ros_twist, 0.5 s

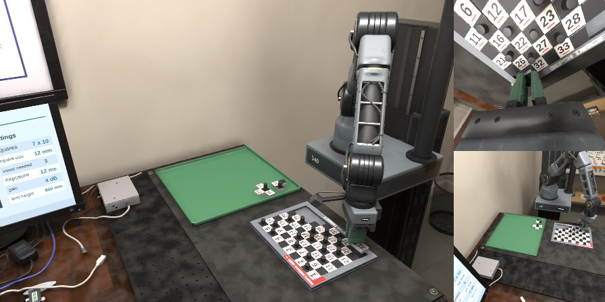R 347 309 831, 0 0 -100, -49 -87 0, 11. Base. Camera 936 817 1441, -39 -80 -45, -89 46 -4

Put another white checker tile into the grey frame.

twist: {linear: {x: 0.001, y: 0.000, z: -0.014}, angular: {x: -0.01, y: -0.01, z: 0.00}}
gripper: {position: 0.000}
cmd_vel: {linear: {x: 0.000, y: 0.000}, angular: {z: 0.000}}
